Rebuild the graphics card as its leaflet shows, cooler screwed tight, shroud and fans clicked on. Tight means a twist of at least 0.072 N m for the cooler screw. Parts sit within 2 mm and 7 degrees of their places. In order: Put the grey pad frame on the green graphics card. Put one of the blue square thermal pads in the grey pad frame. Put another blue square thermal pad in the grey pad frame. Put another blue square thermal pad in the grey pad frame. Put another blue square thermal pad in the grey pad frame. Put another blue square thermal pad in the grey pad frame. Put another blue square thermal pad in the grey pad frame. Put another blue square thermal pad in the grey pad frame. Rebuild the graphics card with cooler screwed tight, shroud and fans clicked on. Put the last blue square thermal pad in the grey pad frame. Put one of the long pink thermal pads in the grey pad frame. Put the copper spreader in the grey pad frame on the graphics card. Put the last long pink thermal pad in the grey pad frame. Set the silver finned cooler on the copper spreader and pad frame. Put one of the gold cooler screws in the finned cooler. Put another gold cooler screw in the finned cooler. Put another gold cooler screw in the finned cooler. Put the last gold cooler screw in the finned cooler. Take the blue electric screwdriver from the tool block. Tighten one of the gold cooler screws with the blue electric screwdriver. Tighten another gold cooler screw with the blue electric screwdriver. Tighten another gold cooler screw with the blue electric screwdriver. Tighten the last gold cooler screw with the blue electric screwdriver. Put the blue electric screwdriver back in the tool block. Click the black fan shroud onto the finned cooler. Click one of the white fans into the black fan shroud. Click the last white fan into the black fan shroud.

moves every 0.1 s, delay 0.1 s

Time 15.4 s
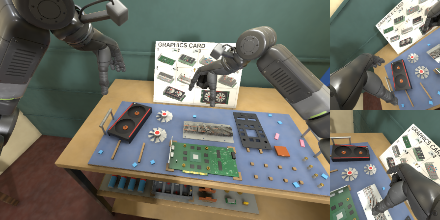C543 R530580358489596476467519592072t515488623i515605624m506544574r490540566l479539559e592559290 L464552342500600500486500401096t515512623i521394624m504394625r487393622l472396602e404555303

R518496506488538482500e484456508
R522497505491539484500e486461505
R524499504495538486500e488467503
R526501503497538489500e491475501
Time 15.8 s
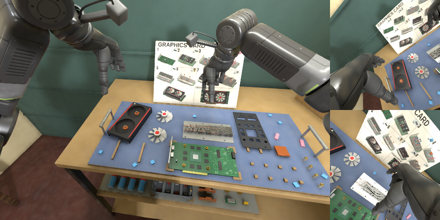C543 R538579360494595469516531594072t515488623i515605624m506544574r490540566l479539559e587543292 L464551342500600500486500401096t515512623i521394624m504394625r487393622l472396602e404555303

R527502502499537491500e493479500
R528504500500536492500e495480498
R528505499501534493500e496483498
R527504499502533494500e496486498
